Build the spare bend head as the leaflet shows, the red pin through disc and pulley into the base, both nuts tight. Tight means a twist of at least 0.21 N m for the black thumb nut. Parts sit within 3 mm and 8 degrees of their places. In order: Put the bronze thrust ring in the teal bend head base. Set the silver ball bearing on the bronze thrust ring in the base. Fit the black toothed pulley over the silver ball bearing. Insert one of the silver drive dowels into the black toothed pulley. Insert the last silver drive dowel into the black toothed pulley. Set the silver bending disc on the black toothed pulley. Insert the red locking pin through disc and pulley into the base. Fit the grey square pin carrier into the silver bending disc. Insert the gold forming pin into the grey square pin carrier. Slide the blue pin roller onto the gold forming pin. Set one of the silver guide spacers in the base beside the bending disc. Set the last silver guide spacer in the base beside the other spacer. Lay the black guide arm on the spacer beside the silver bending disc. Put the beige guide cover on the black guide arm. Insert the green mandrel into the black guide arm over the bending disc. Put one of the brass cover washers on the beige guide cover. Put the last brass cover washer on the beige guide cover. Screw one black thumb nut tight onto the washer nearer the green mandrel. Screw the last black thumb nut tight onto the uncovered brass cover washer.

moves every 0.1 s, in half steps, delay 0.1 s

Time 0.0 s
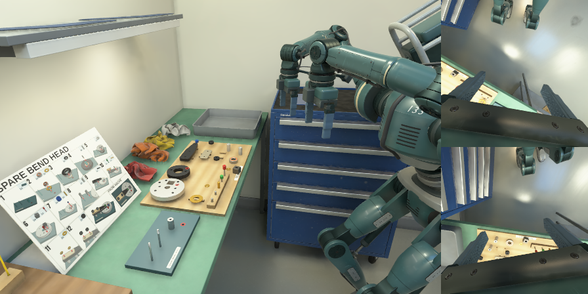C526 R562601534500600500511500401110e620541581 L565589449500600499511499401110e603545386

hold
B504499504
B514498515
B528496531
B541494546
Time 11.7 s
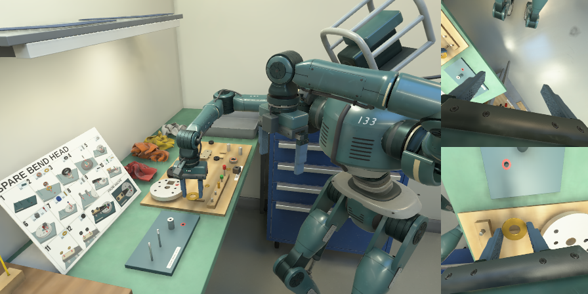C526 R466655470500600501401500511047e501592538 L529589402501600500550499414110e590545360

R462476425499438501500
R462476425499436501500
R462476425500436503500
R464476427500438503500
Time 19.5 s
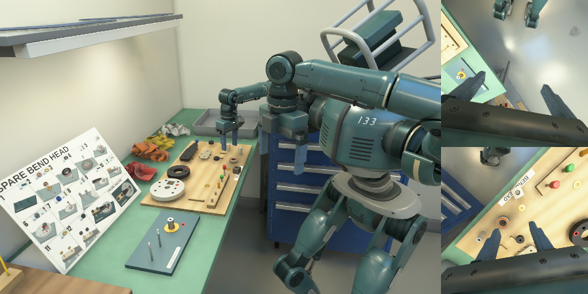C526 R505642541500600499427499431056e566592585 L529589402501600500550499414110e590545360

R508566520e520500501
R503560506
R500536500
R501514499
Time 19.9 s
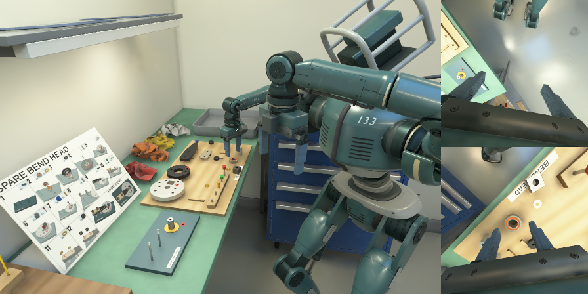C526 R508655547500600500427500431056e572593586 L529589402501600500550499414110e590545360

hold
hold
hold
R501514501
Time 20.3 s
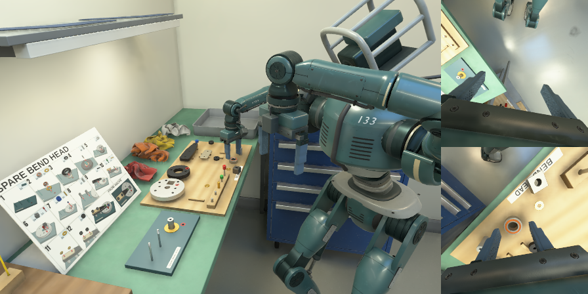C526 R508657547500600500427500431056e572593586 L529589402501600500550499414110e590545360

R504528504
R504536504
R501532501
R500518500
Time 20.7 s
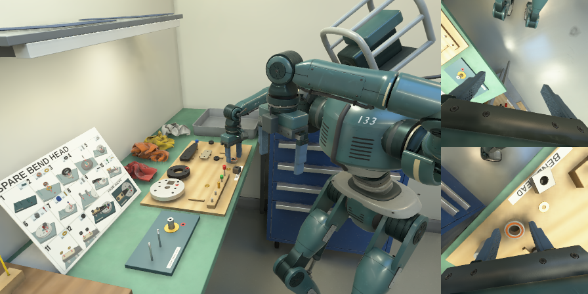C526 R509662548500600500427500431056e572592586 L529589402501600500550499414110e590545360

hold
hold
R500500500500500500460
R500500500500500500460
R500500500500500500460
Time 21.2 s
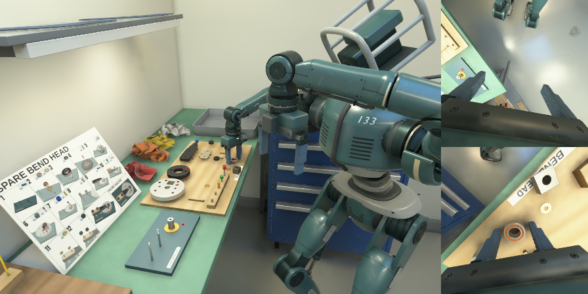C526 R508664548500600500427500431053e571592586 L529589402501600500550499414110e590545360

R500500500500500500460
R500500500500500500490
R500500500501500499490
R500500500501500499490
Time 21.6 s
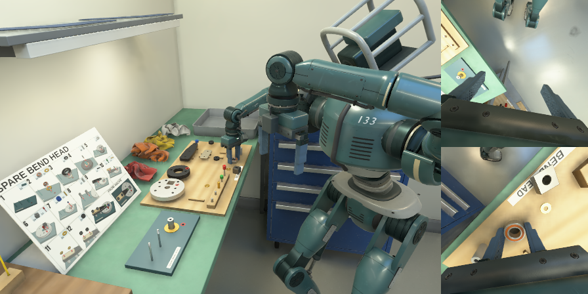C526 R508664548500600500427500431039e571592586 L529589402501600500550499414110e590545360

R500500500500500500500
hold
hold
hold
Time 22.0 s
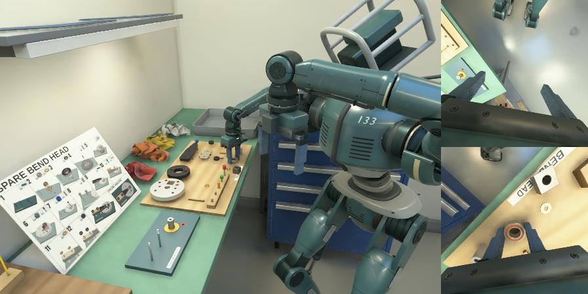C526 R508664548500600500427500431039e571592586 L529589402501600500550499414110e590545360

hold
R500468500e508506500
R499436499e511506500
R491416484e492504500
R481418463e459502497
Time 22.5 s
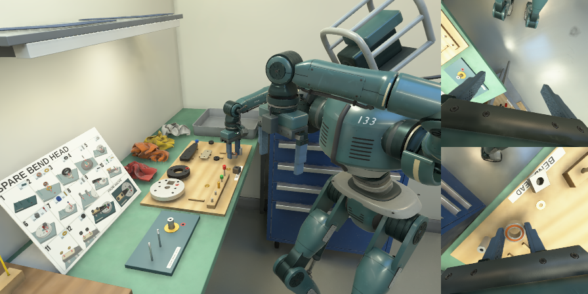C526 R508655547500600500427500431039e572593586 L529589402501600500550499414110e590545360

R466442435501498499500
R456472412
R452492402500498500500
R449496402499498501500
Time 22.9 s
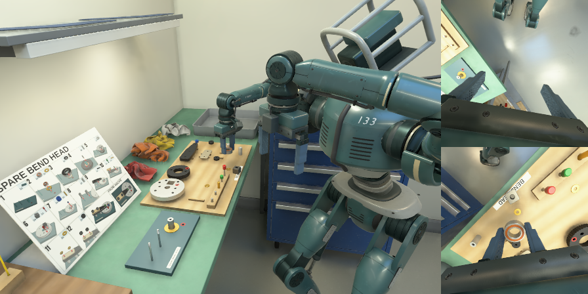C526 R500645533501600501428501431039e558592584 L529589402501600500550499414110e590545360

R449496402499496501500
R450496401
R450496401
R450496401499498499500
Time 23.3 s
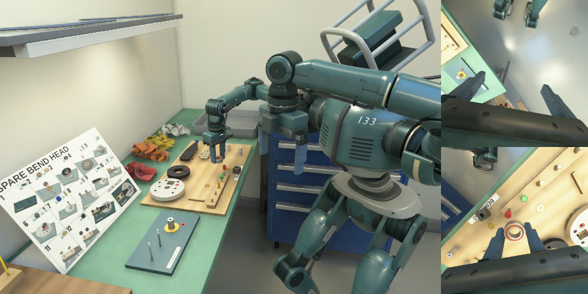C526 R490644513500600501429501429039e534590576 L529589402501600500550499414110e590545360

R448496401
R448498401499496501500e419490420 Le500500500
R449498402
R449496402
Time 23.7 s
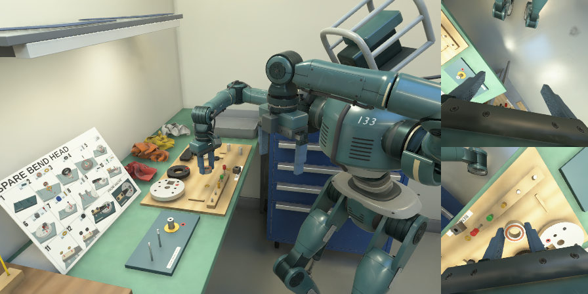C526 R479644492501600500431501428039e515589560 L529589402501600499550499414110e590545360

R449496402500498500500
R448496401
R448496401499496501500
R448496401
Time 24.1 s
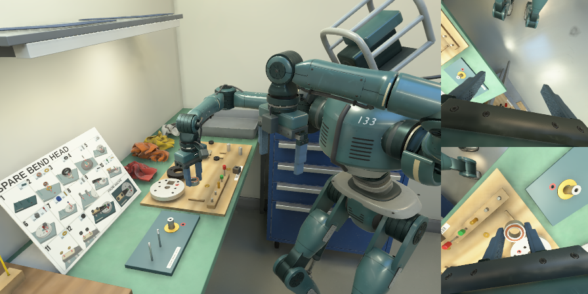C526 R468643471501600500432501427039e502588541 L529589402501600500550499414110e590545360

R449496402e472492395
R448498404499498501500
R449506408
R456520418500498503500
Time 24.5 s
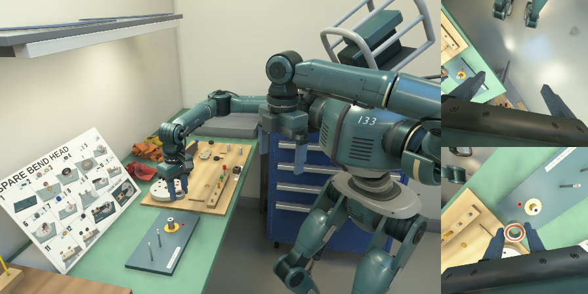C526 R457642451501600500433501426039e495587518 L529589402501600500550499414110e590545360

R470538445500498503500
R484548474
R492534494
hold
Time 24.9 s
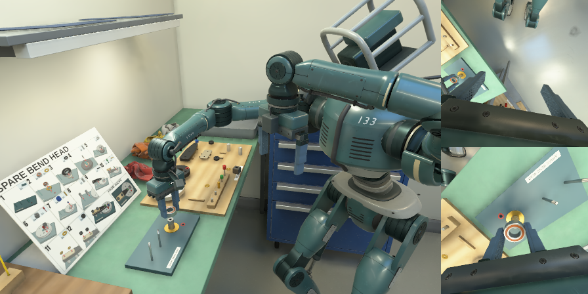C526 R452650441500600500433500425039e495591502 L529589402501600500550499414110e590545360

R499500501
hold
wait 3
R499504501
R500508500
